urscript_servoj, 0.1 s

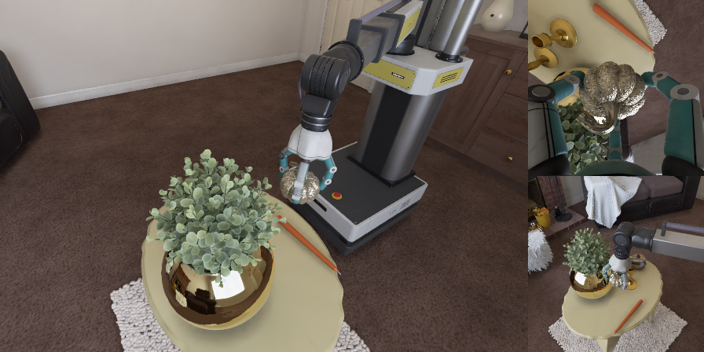R joints -25 133 155 0 -83 -74, 739 316 764, 11 6 -99, -14 99 4, 85, tips 0 -56 146, 43 23 146, -42 22 146. Torso joints 529. Camera 1105 666 1198, -46 -62 -64, -83 56 5
servoj([-0.4283, 0.133, 0.155, 0.0060, -1.4494, -1.2835])
rq_move(102)
set_thumb([0.000, -0.056, 0.146])
set_index([0.043, 0.023, 0.146])
set_middle([-0.042, 0.022, 0.146])
set_torso([0.529])

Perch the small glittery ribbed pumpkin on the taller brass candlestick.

servoj([-0.3744, 0.115, 0.137, 0.0081, -1.4497, -1.3027])
rq_move(129)
set_thumb([0.000, -0.046, 0.146])
set_index([0.031, 0.014, 0.144])
set_middle([-0.032, 0.015, 0.145])
